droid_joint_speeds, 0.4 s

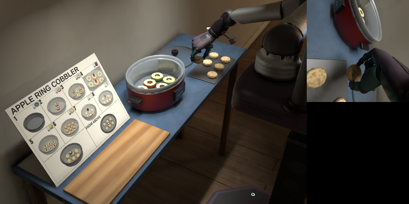R joints 91 88 70 92 -54 40 -84, 489 -272 86, 27 -16 -95, 53 85 0, 30, tips 15 15 125, 15 75 126, 6 45 63, -10 42 57, -22 42 51. Torso joints 783. Base. Camera -172 1027 890, 47 -66 -59, -82 -57 -2

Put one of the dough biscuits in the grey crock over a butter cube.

[-0.03, -0.40, 0.20, 0.23, 0.12, 0.00, 0.42, 0.85, 0.000, 0.000, 0.000, 0.000, 0.000, 0.000, 0.000, 0.000, 0.000, 0.000, 0.000, 0.000, 0.000, 0.000, 0.000, -0.004, 0.000, 0.000, 0.000]
